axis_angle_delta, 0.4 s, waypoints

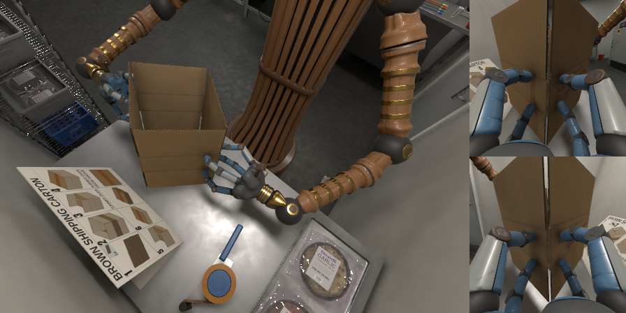R 648 -309 1075, 3 100 1, 80 -2 -59, 73, tips 0 -44 178, 47 0 177, 0 49 178, -48 0 177. L 660 34 1076, -3 -100 0, -80 3 59, 81, tips 0 45 178, 54 0 178, 0 -55 178, -43 0 177. Base. Camera 904 208 1700, -41 -18 -89, -56 82 9

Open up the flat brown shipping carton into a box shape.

right position: 0.1 -0.1 -3.0; rotation: -0.01 1.00 0.01 8.3; gripper: 7.1; thumb: 0.0 0.0 -0.1; index: 0.0 -0.1 0.0; middle: 0.0 -0.2 -0.1; ring: 0.0 0.0 0.0
left position: 0.2 -0.3 -2.9; rotation: 0.04 1.00 -0.01 8.6; gripper: 8.0; thumb: 0.0 0.0 0.0; index: 0.0 0.0 0.0; middle: 0.0 0.1 0.0; ring: 0.2 0.0 0.0
base: 0.0 0.0 0.0
